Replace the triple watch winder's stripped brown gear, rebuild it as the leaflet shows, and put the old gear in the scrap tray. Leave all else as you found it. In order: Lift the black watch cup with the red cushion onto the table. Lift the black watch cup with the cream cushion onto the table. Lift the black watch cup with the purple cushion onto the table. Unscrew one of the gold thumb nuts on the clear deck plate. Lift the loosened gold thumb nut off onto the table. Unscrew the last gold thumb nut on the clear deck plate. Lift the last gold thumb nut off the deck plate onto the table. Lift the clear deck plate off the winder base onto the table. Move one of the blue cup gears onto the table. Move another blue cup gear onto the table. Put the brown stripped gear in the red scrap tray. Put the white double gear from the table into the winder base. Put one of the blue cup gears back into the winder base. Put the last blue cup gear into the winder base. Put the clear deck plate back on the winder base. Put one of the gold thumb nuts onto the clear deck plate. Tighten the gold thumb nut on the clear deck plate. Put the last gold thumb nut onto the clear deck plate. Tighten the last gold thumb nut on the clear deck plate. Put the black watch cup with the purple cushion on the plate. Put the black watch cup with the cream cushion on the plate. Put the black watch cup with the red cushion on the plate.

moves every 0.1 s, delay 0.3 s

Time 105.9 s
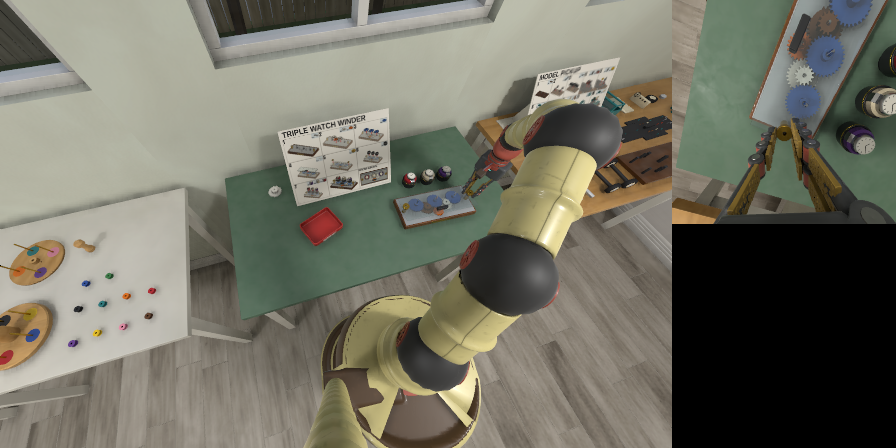C562 R637701390500600497430503571023e591571317

R499498499500457500500
R499498499500457500500
R499498499500457499500
R499498499500457499500
R499498499500457499500
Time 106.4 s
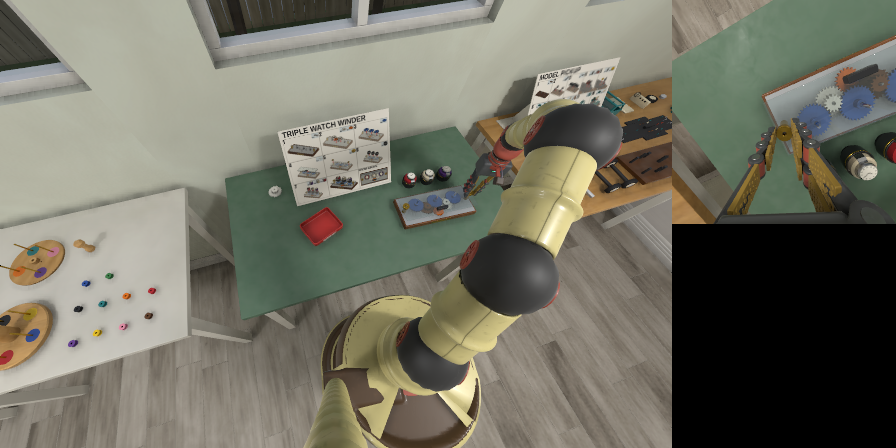C562 R637701391503600498400503504023e592571317

R499498499500457500500
R499498499500457500500
R499498499501457499500
R499498499501457499500
R499498499501457500500
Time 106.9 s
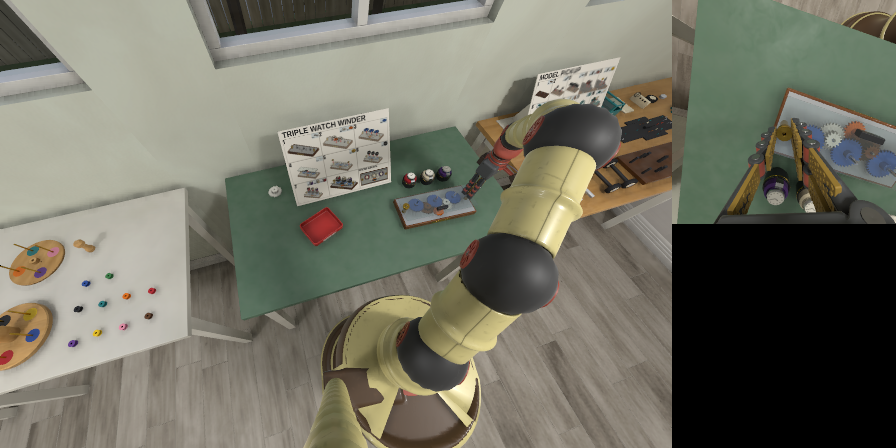C562 R636701392503600501424503435023e592571318

R499498499500457500500
R499498499500457499500
R499497499501457499500
R499497499501457499500
R499497499501466500500
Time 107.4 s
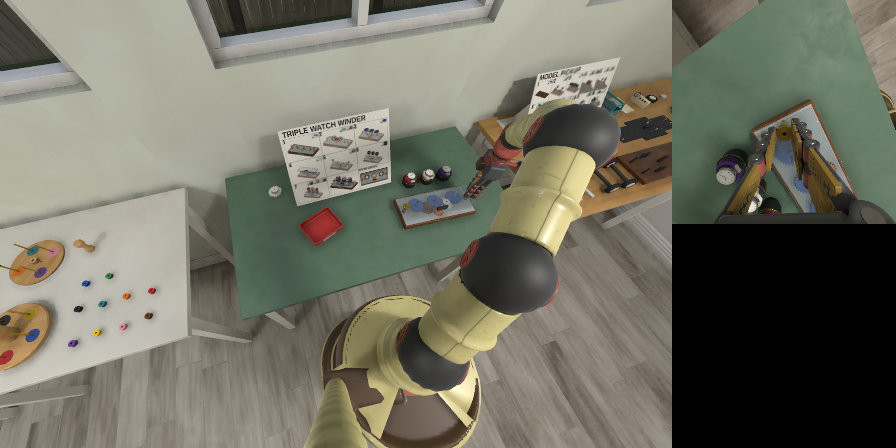C562 R635701392502600503488503401023e592572318

R499497499501482500500
hold
hold
R499498499500500500500
hold
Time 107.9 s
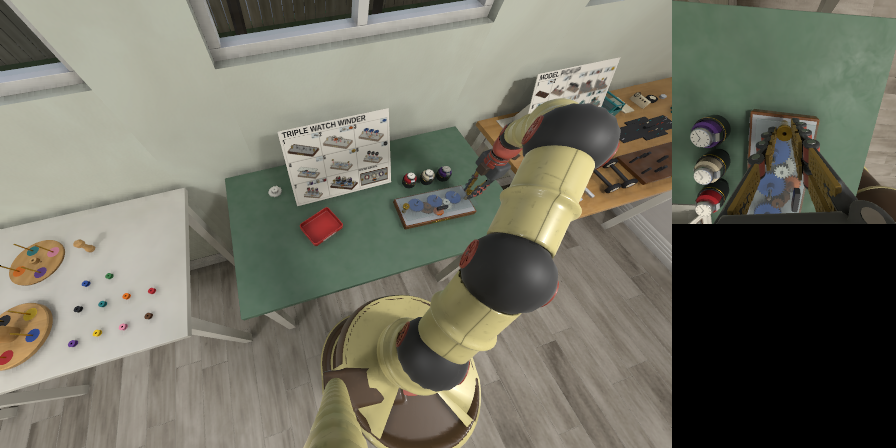C562 R634701391500600504540504409023e592571318

R499497499
hold
hold
R499496499
hold
R499498499
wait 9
R499498498
hold
hold
hold
hold
R499498499
hold
hold
R499498499500500500514
R499498499500500500513
hold
hold
hold
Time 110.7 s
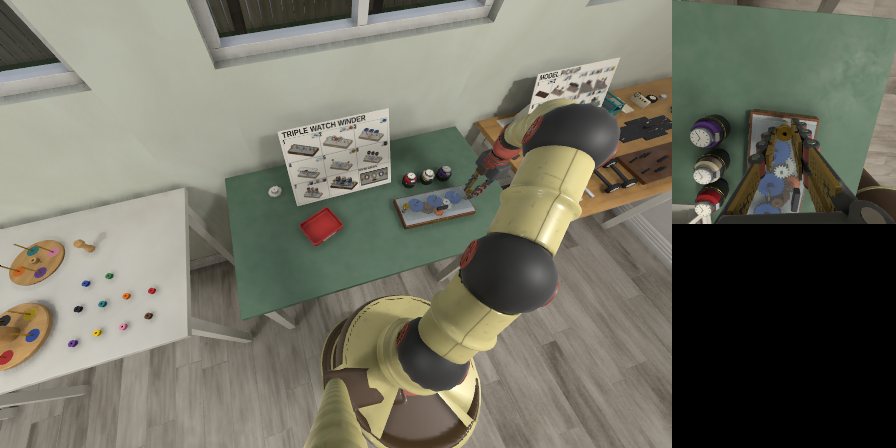C562 R634701391500600504540504409023e592572318

hold
hold
hold
hold
hold
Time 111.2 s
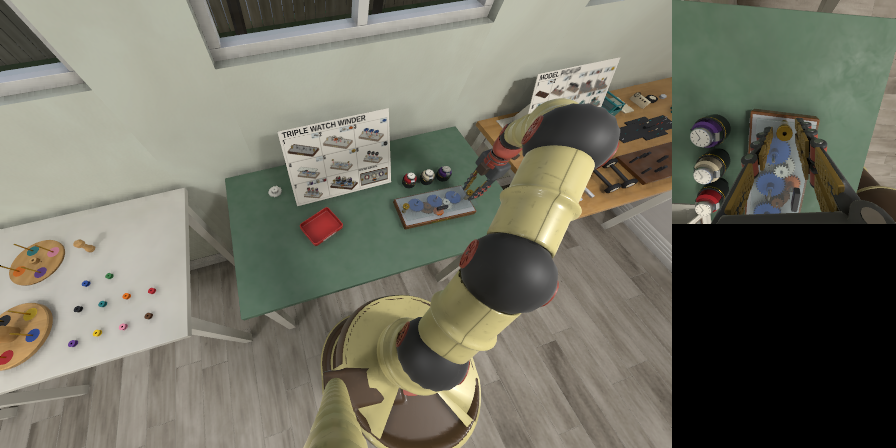C562 R634701391500600504540504409036e592572318

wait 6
R499497498
hold
hold
hold
hold
R500498499500507500500
R500498499500519500500
R500498499500529500500
R499498499500533500500
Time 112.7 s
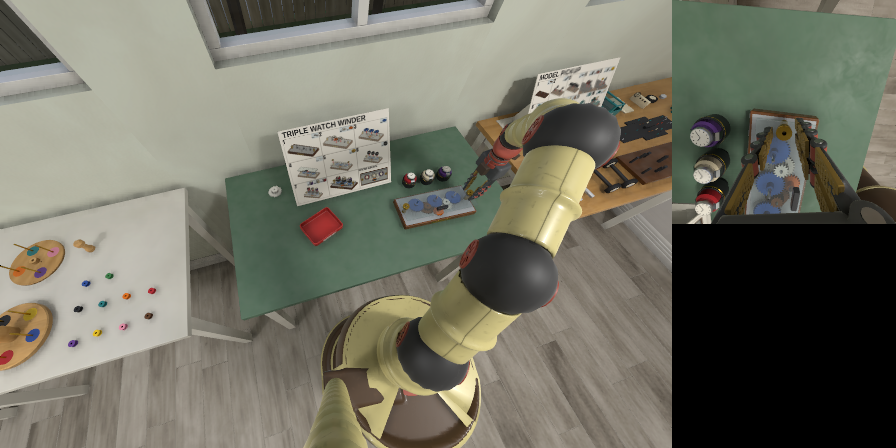C562 R634700391500600504540504408036e592571318

R499498499500534500500
R499498499500534500500
R499498499500533500500
R499498498500533500500
R499498498500533500500
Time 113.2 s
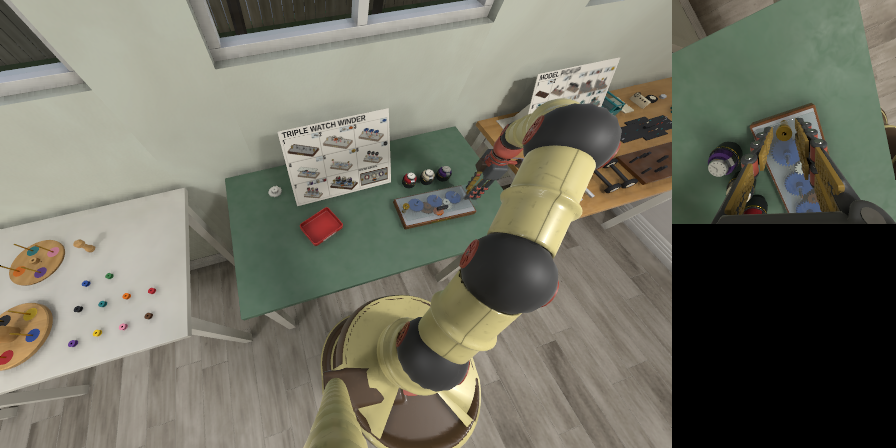C562 R635700392501600503490504401036e592571318

R499498499500533500500
R499498499500533500500
R499498499500533500500
R499498499500533500500
R500498499500533500500
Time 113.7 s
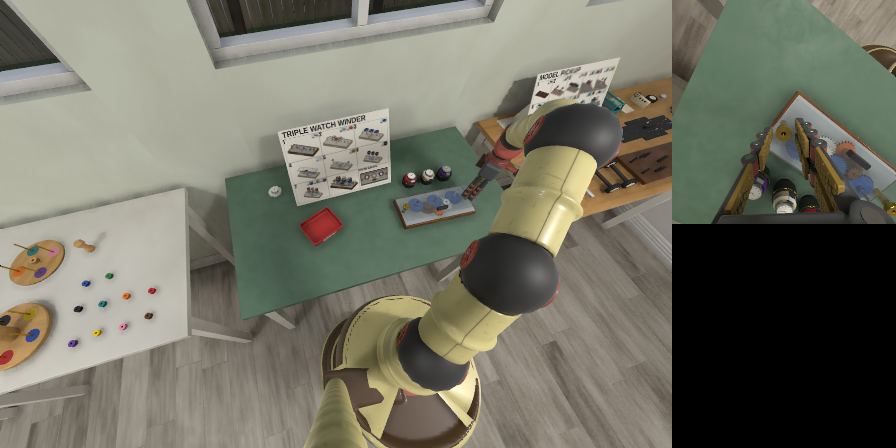C562 R636700392503600502437503422036e592571318

R500498499500533500500
R499498499500534500500
R499498499500534500500
R499497499500533500500
R499497499500533500500
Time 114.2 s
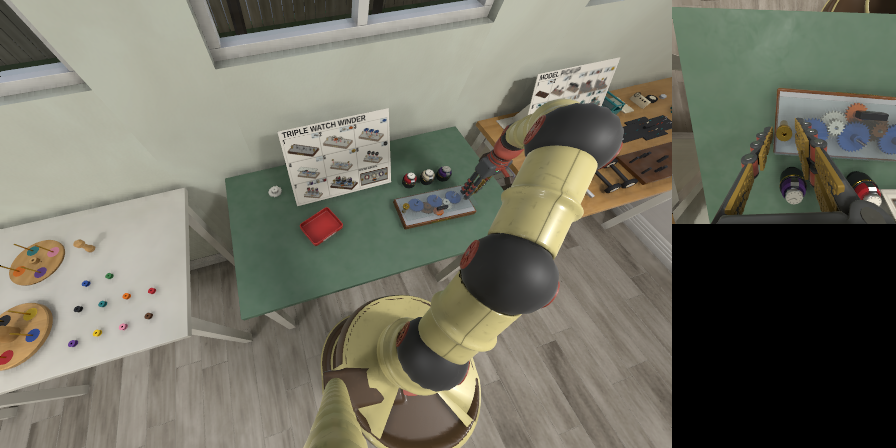C562 R637700392503600500405503470036e592571317

R499498499500533500500
R499498499500533500500
R499498499500533500500
R499498499500533500500
R499498498500533500500
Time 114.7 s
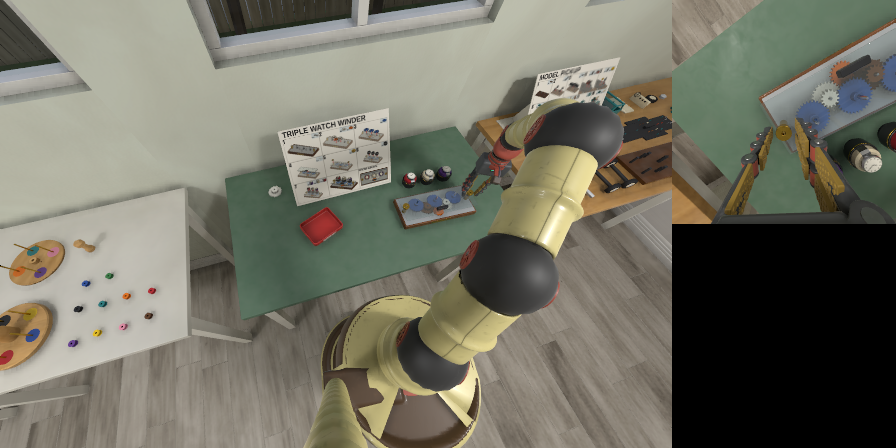C562 R637700391502600498404503527036e591571317

R499498498500533500500
R499498499500533500500
R499498499500533501500
R499498499500527500500
R500498499500514500500
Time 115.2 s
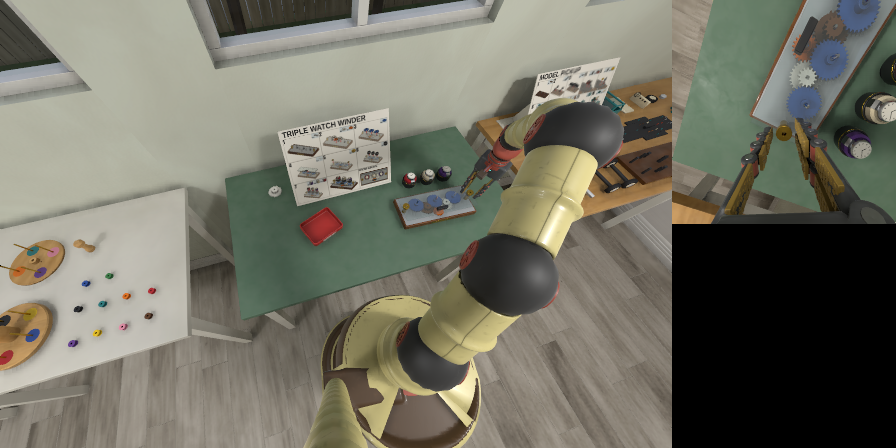C562 R637700390501600497434503575036e591570317

R499498499500504500500
hold
hold
hold
hold
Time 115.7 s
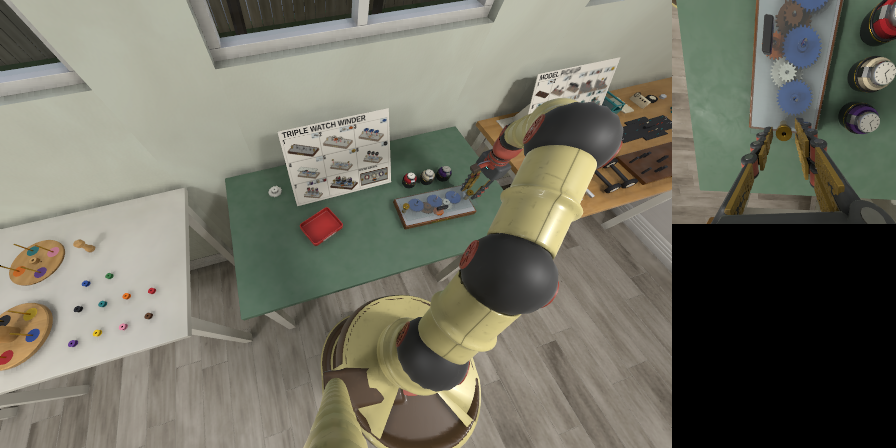C562 R637700390499600496460503592036e591571317

hold
R499498499501500500464
hold
hold
hold
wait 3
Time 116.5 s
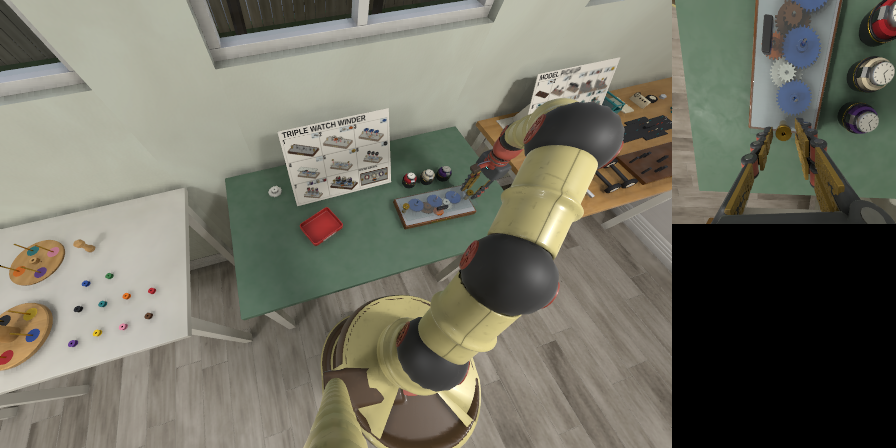C562 R637700390499600497460502591035e591570317

hold
R499498499
hold
R499498499500500500500
hold
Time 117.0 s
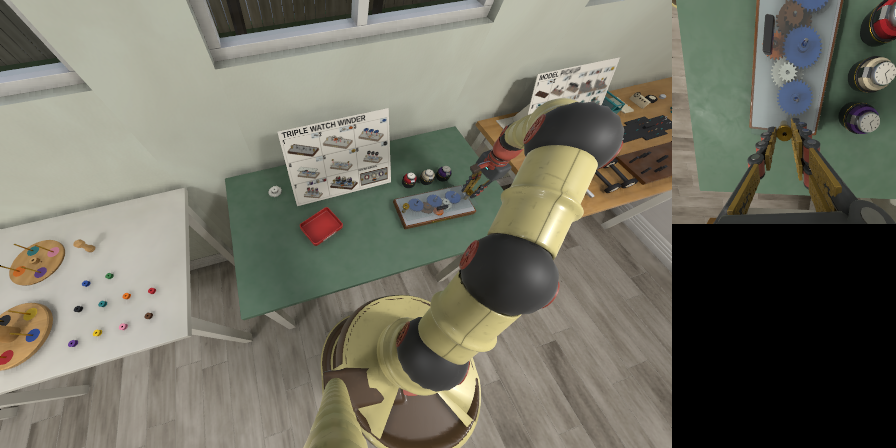C562 R637700390499600497460502591023e591570317

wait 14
R500498499500491500500
R500498499500475499500
R500498499500462499500
R500498499500458499500
R500497499500457500500
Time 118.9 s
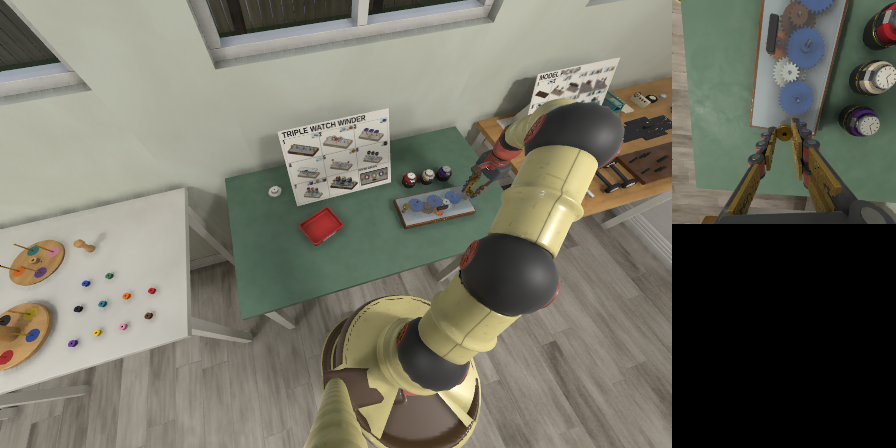C562 R637700390499600497452502588023e591570317

R500497499500457500500
R499497499500457499500
R499497499501457499500
R499497499501457499500
R499497499500457499500
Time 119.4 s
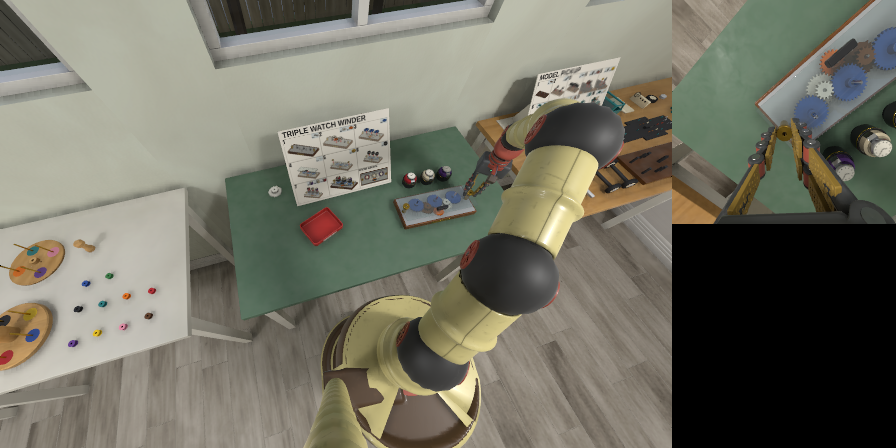C562 R638700391502600498406502534023e592571317

R499497499500457499500
R499497499500457499500
R499497499500457499500
R499497499500457499500
R499497499501457500500
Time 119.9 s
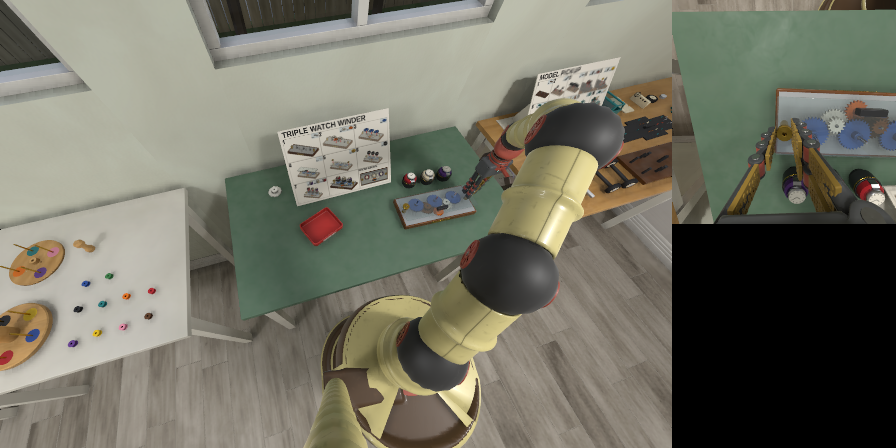C562 R637700392503600500408503461023e592571317

R499497499501457500500
R499497499501457499500
R499497499500457499500
R499497499501457499500
R499497499501457500500
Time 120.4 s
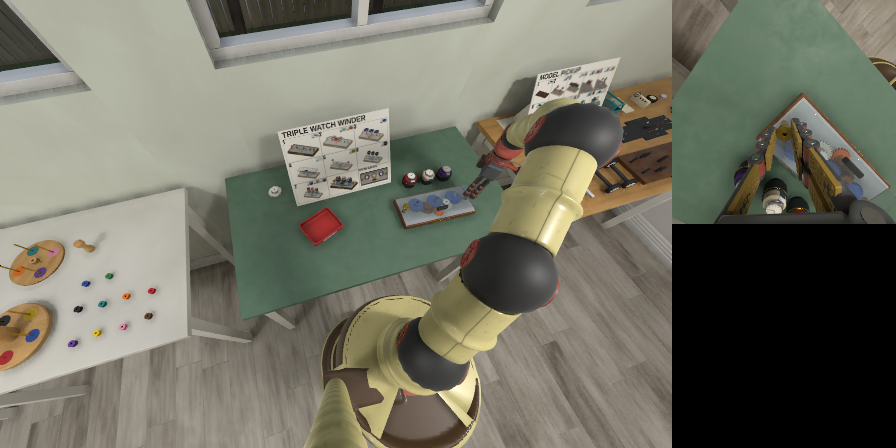C562 R635700392502600503460503409023e592571317

R499497499501457500500
R499497499501466500500
R499497499501482499500
hold
hold
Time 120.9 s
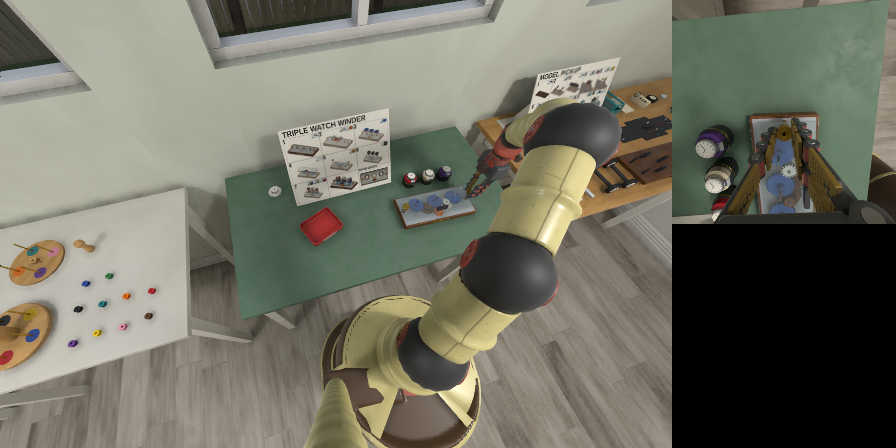C562 R634700391500600504532504405023e592571318

R499498499500500500500
hold
R499497498
hold
R499498499
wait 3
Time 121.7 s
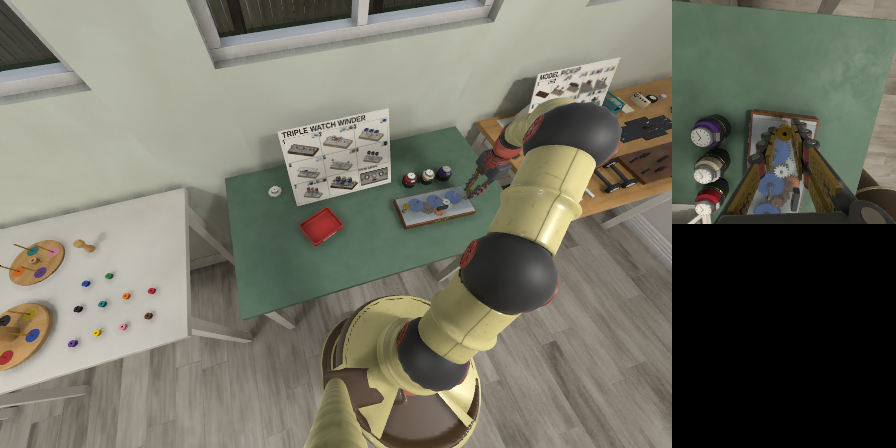C562 R634700391500600504541504409023e591571318

hold
hold
hold
hold
hold
R499498498
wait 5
R499498499
hold
hold
R499498499500500500515
R499498499500500500513
hold
hold
hold
hold
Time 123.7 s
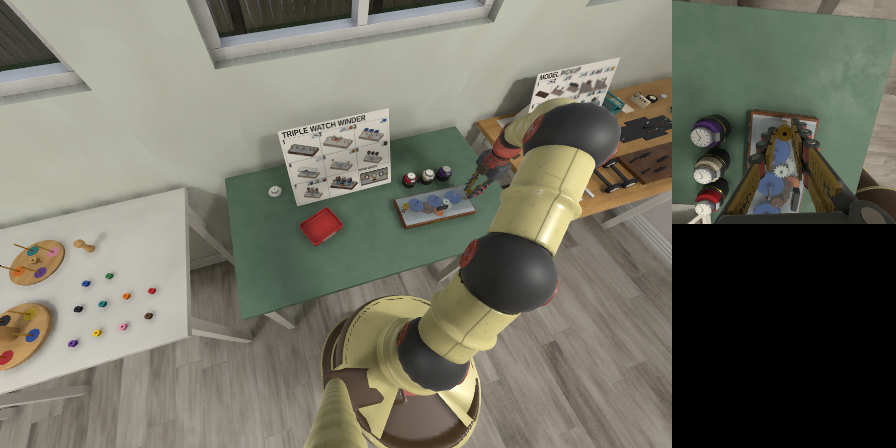C562 R634700391500600504541504409023e592571318

hold
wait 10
R499498499500504500500
R499498498500515500500
R499498498500527500500
R500498498500533500500
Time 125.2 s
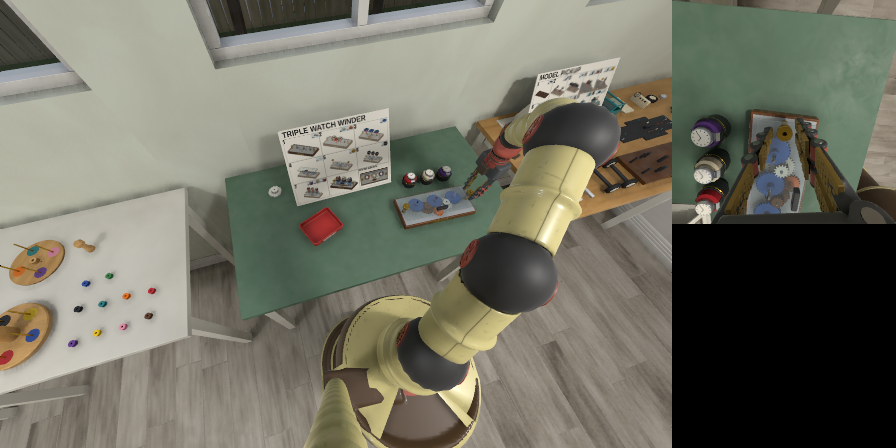C562 R634700391500600504541504409036e592571318

R500498499500534500500
R499498499500533500500
R499498499500533500500
R499498498500533500500
R500498498500533500500
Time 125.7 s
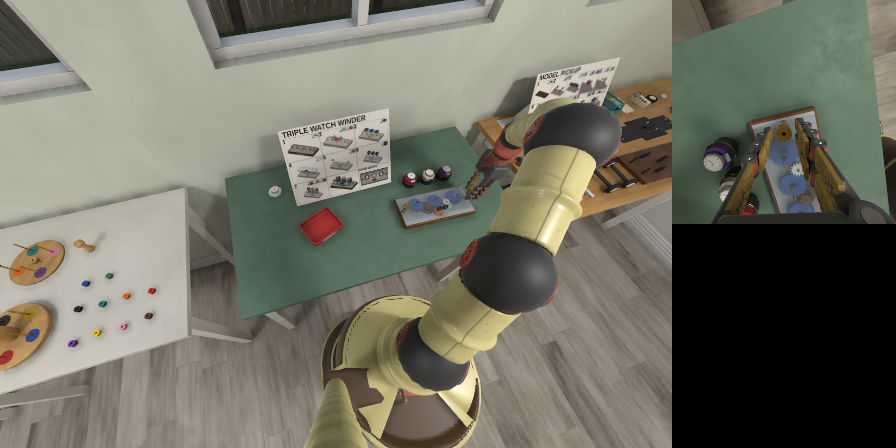C562 R635700392501600503499503400036e592571318

R499498499500533500500
R499498499500533500500
R499498499500533500500
R499498499500533500500
R499498499500533500500
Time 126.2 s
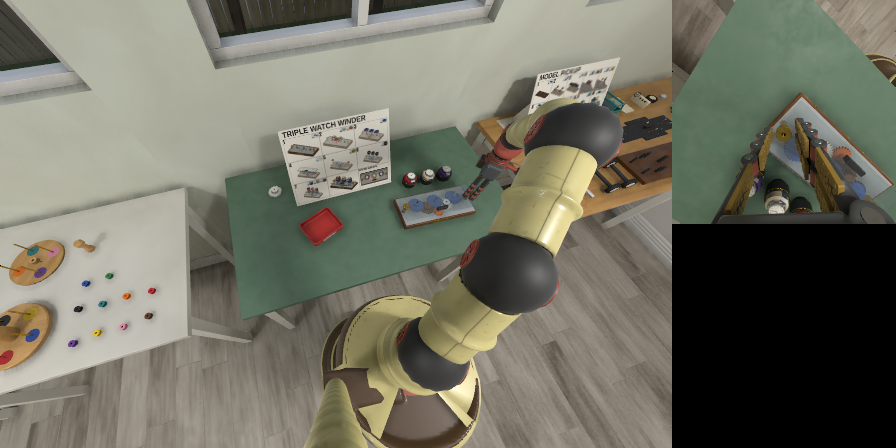C562 R636700392503600502445503417036e592571318

R499498499500533500500
R499498499500534500500
R499498499500534500500
R499498499500533500500
R500498499500533500500
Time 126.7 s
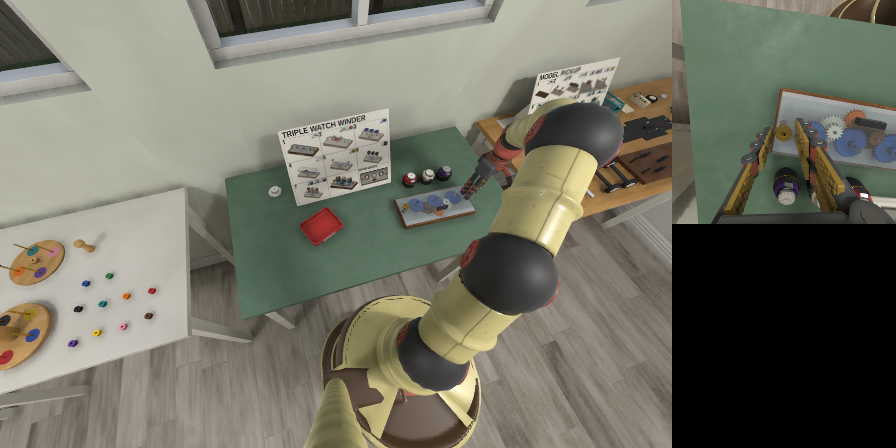C562 R636700392503600500408503461036e592571318

R500497499500533500500
R500497499500533500500
R499498499500533500500
R499498499500533500500
R499498499500533500500
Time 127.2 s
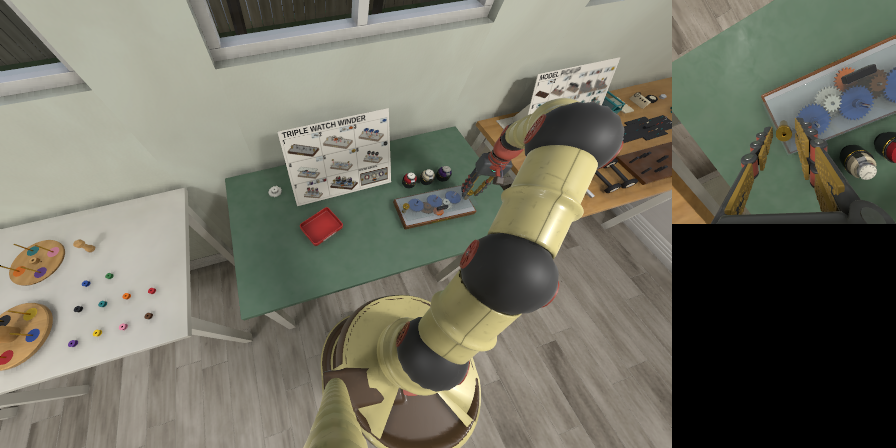C562 R637700391502600498402503518036e592571317

R499498499500533500500
R499498499500533500500
R499498499500533500500
R499498499500530500500
R499498498500518500500
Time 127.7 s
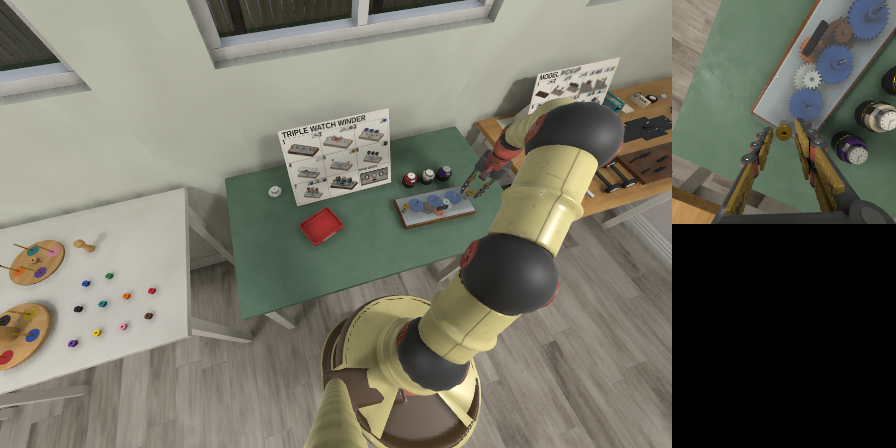C562 R637700390501600497427503569036e591570317

hold
hold
hold
hold
hold
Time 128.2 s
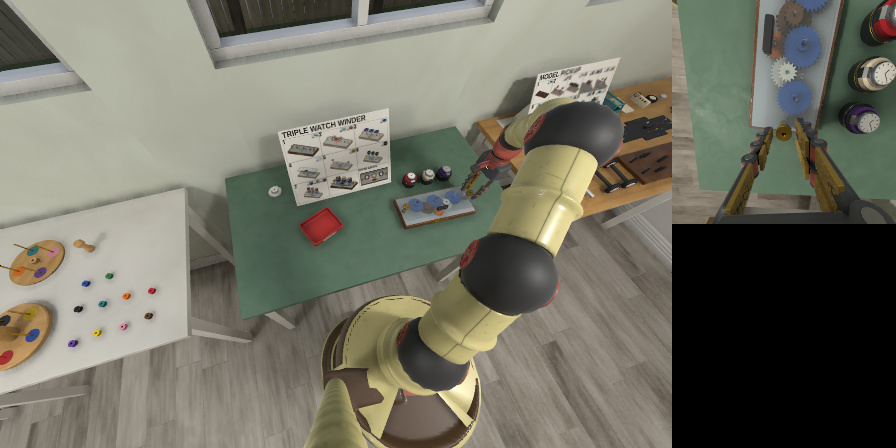C562 R637700390499600497459503591036e591570317

hold
R499498499500500500464
hold
hold
hold
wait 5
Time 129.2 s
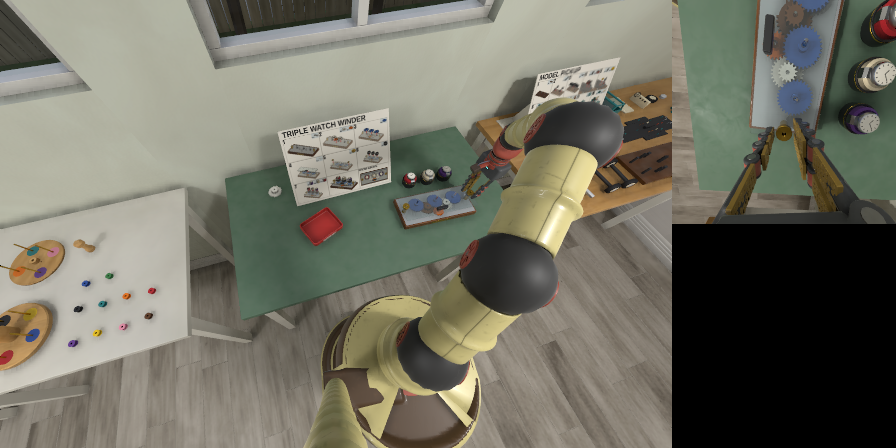C562 R637700390499600496459503591027e591570317

hold
hold
hold
hold
R499498499
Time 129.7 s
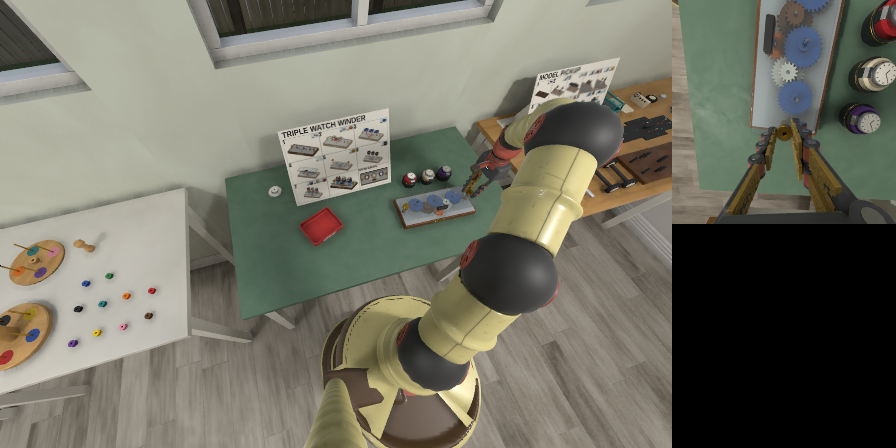C562 R637700390499600496459503591023e591570318

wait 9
R499498498
hold
hold
R499498499500495500500
R499498499500481500500
R499498499501466500500
R499498499501458500500
R499498499500457500500
R499498499500457500500
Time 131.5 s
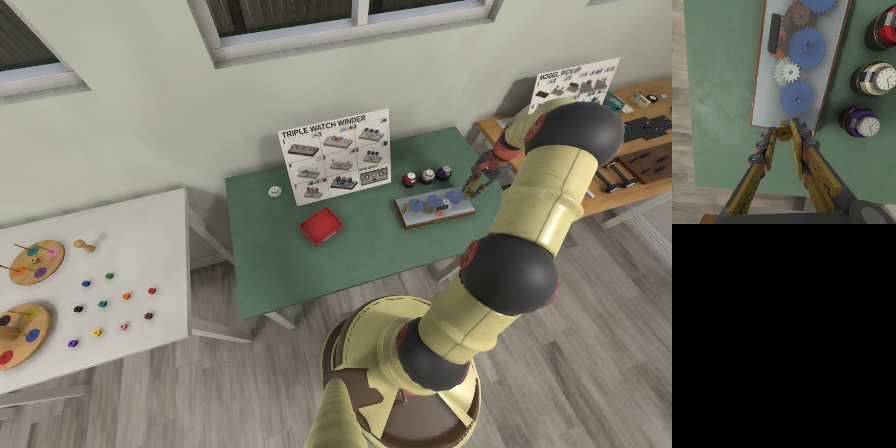C562 R637700390500600496450503587023e591570317

R499498499500457500500
R499498499500457500500
R499498499500457500500
R499498499501457500500
R499498499501457500500
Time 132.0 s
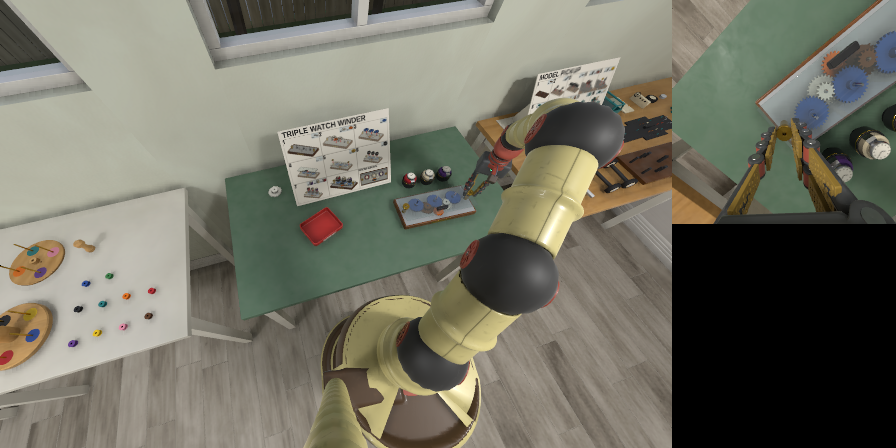C562 R637700391502600497405503530023e592570317

R499498499500457500500
R499498499500457499500
R499498499500457499500
R499498499500457500500
R499498498501457500500
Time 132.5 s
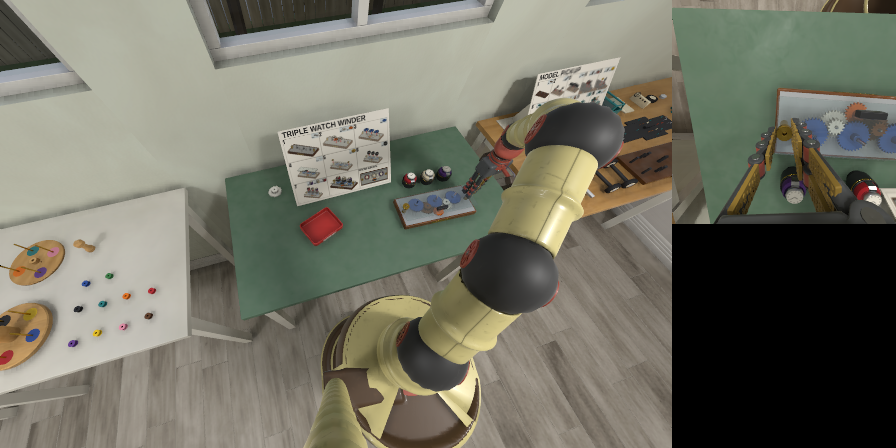C562 R637700392503600500409503458023e592571318

R499498498501457500500
R499497498500457499500
R498497498500457499500
R498497498501457499500
R499497498501457500500
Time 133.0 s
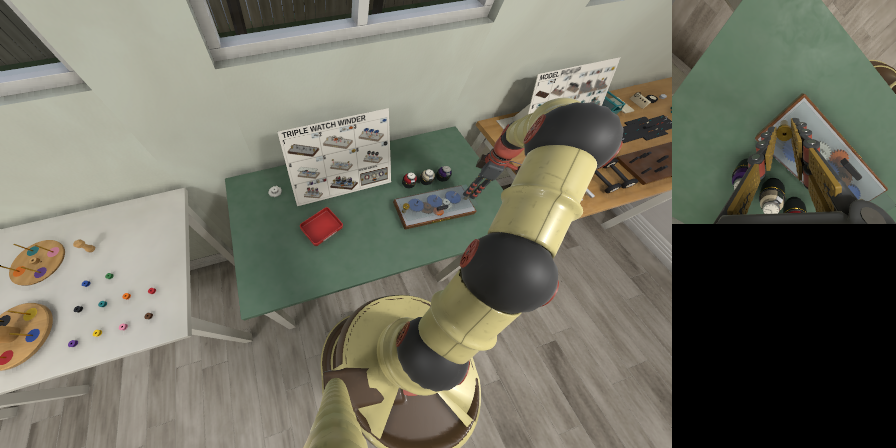C562 R635700392502600503463503407023e592571318

R499497499500462500500
R499497499500477500500
hold
hold
R499498499
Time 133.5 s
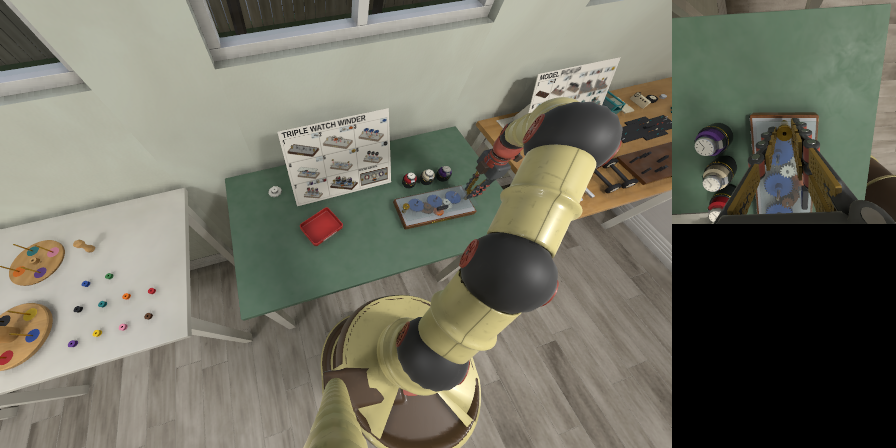C562 R634700391500600504534503406023e592571318

hold
hold
R499497499
hold
hold
R499496499
hold
R499498499
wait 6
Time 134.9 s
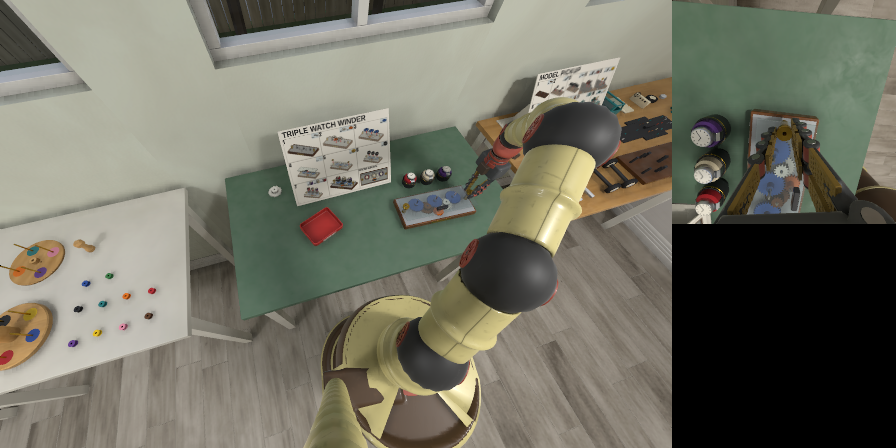C562 R634700391500600504540503409023e592571318

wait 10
R499498499500500500514
R499498499500500500513
hold
hold
hold
hold
hold
hold
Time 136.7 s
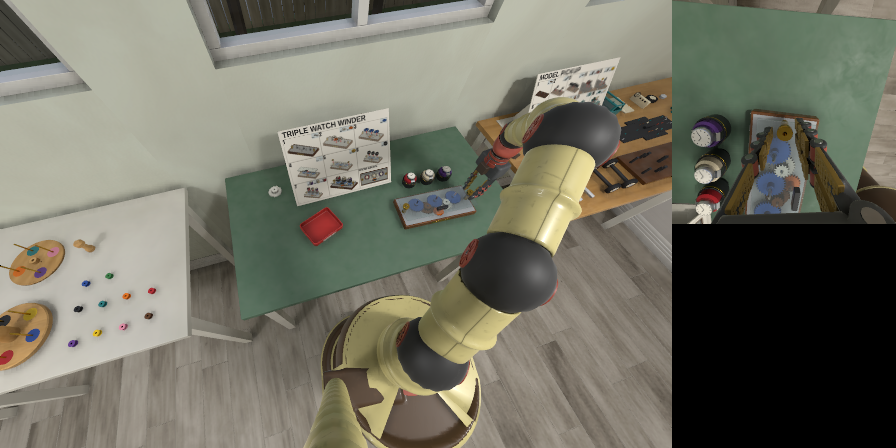C562 R634700391500600504540503409036e592571318

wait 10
R499497499
hold
hold
hold
R499498498500502500500
R499498498500513500500
R499498498500525500500
R499498499500532500500
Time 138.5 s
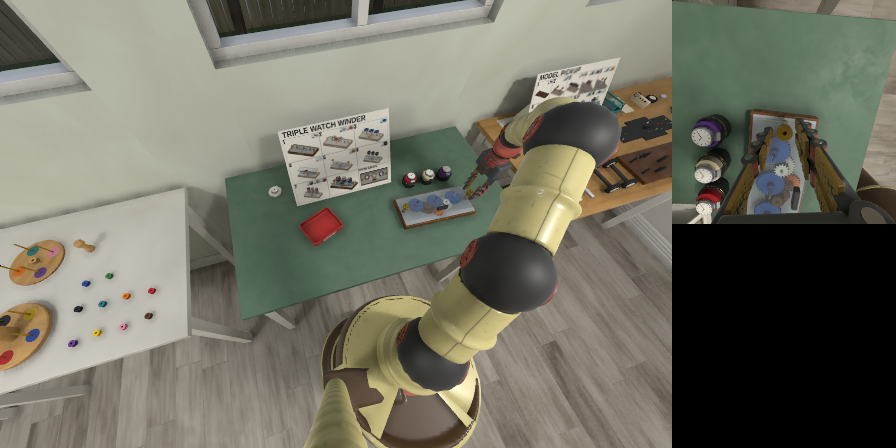C562 R634700391500600504540503409036e592571318

R500498499500533500500
R500498498500533500500
R500498498500533500500
R499498498500533500500
R499498499500534500500
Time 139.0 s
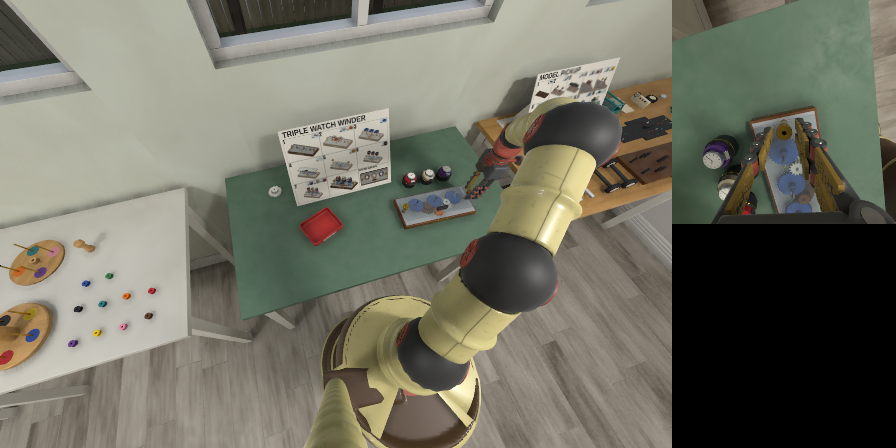C562 R635700392501600503502503400036e592571318

R499498499500534500500
R499498499500533500500
R499498499500533500500
R500498499500533500500
R500498499500533500500
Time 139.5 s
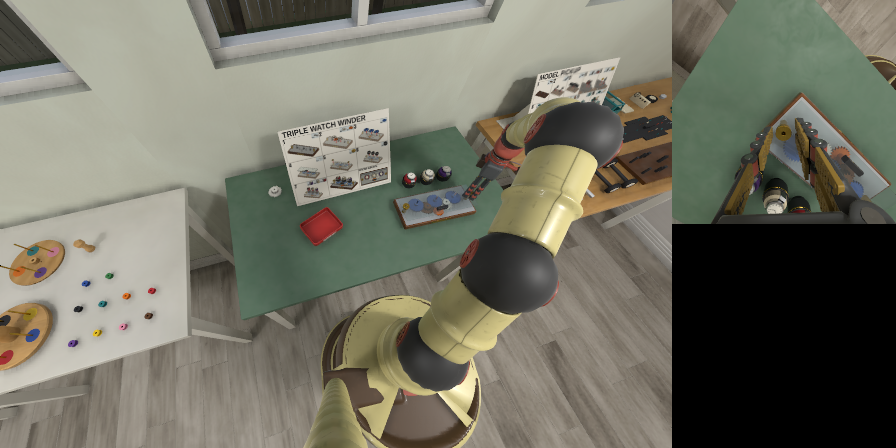C562 R635700392503600502446503416036e592571318

R500498499500533500500
R499498499500533500500
R499498499500533500500
R499498499500533500500
R499498500500533500500
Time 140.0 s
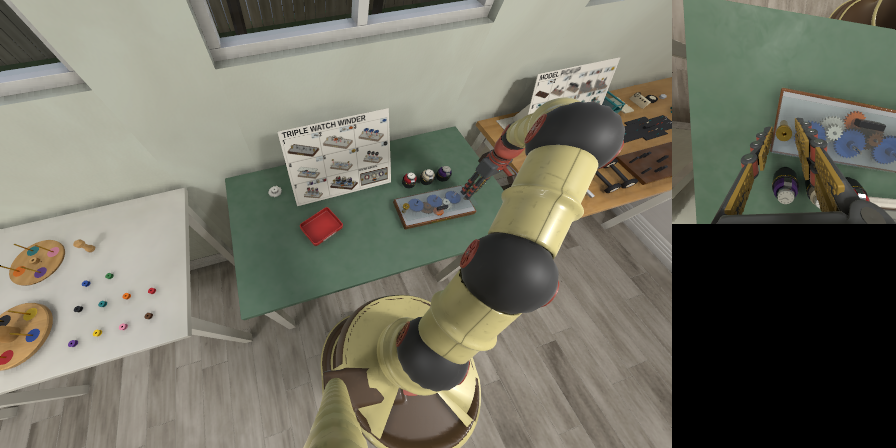C562 R637700392503600500409503459036e592570317

R499498500500533500500
R499498499500534500500
R499498499500534500500
R499498499500533500500
R499498499500533500500
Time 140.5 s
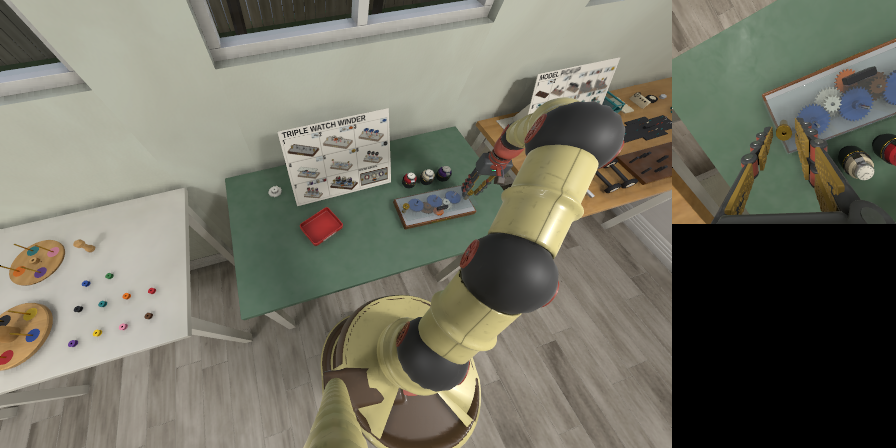C562 R637700391502600498401503515036e592570317

R499498498500533500500
R499498498500533500500
R499498498500533500500
R499498499500531500500
R499498499500520500500
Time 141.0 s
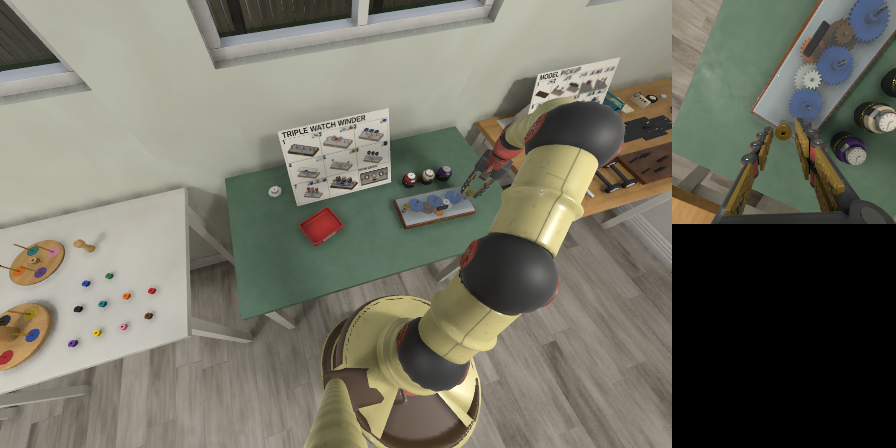C562 R637700391501600497426503568036e591570317

R499498499500508500500
hold
hold
R499498498
hold
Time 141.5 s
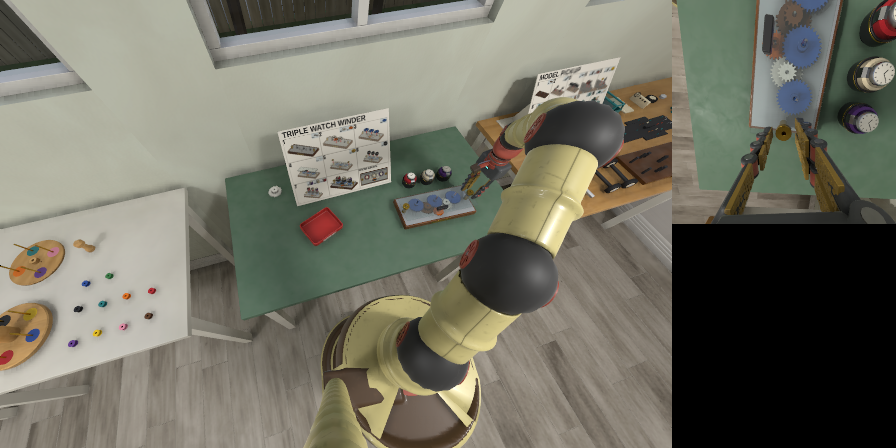C562 R637700390499600497459503591036e591570317

hold
hold
R499498499500500500464
hold
hold
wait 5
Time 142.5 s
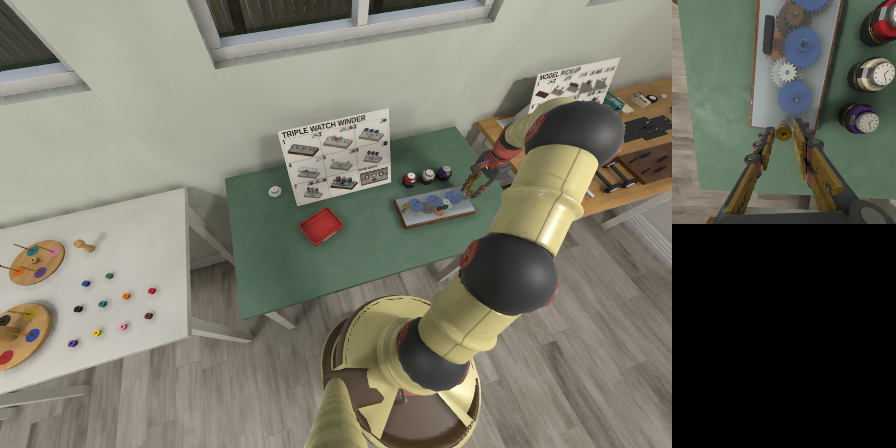C562 R637700390499600497459503591027e591570317

hold
hold
hold
hold
R499497499
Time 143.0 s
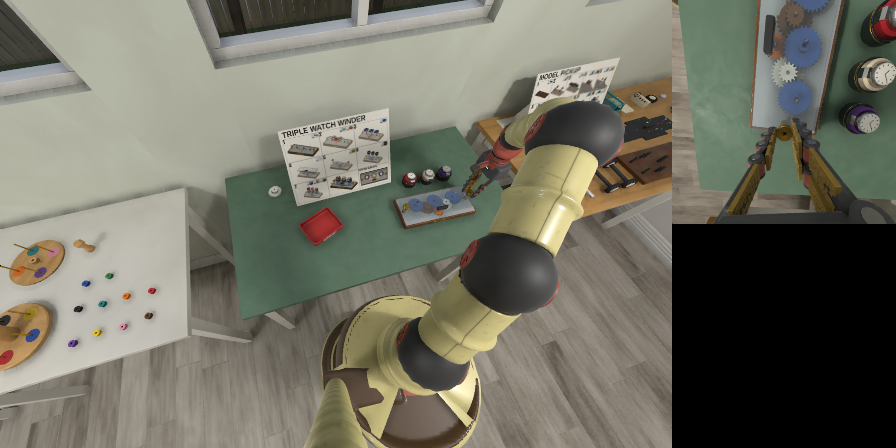C562 R637700390499600496459503591023e591570318

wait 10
R499497499501491500500
R499497499501476500500
R499497499501463500500
R499497499501458500500
R499497499501457500500
R499497499501457500500
